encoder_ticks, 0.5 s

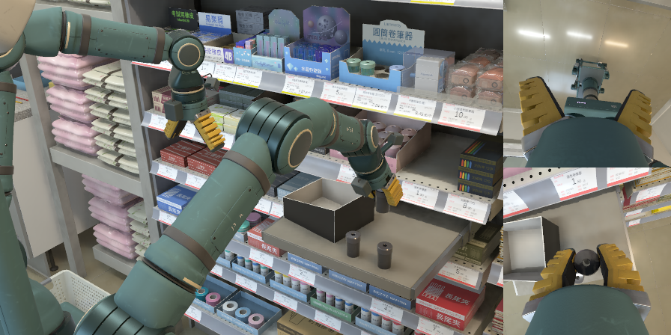R joints -8 51 -10 70 -29 33 25, 773 -183 150, 51 -5 -86, -10 -100 0, 29. L joints -21 17 -1 99 -20 72 27, 494 107 312, 0 0 -100, 0 -100 0, 87. Torso joints 180. Camera -276 -734 796, 67 60 -44, 64 -77 -7
1954,2627,1939,2839,1721,2419,2333,29,1812,2245,2040,3173,1825,2867,2360,87,180

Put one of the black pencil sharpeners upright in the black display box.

1866,2825,1929,2537,1733,2576,2432,26,1813,2245,2040,3173,1825,2866,2361,87,181
